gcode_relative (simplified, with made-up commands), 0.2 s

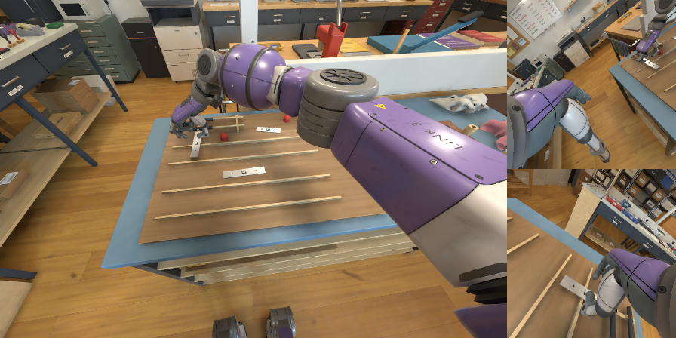R 601 122 47, -1 0 -100, 6 100 0, 16, tips 17 25 106, 17 69 107, 6 43 74, -10 40 66. L 353 445 262, 0 0 -100, -100 0 0, 96, tips 15 12 123, 21 -106 124, 4 -106 125, -13 -107 122. Base. Head -8 52. Camera 172 -10 410, 61 -9 -79, -14 -99 0

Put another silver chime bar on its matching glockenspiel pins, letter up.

T1 G91 G1 X0.7 Y0.8 Z-0.1 A0.0 B0.0 C0.0 S16.1
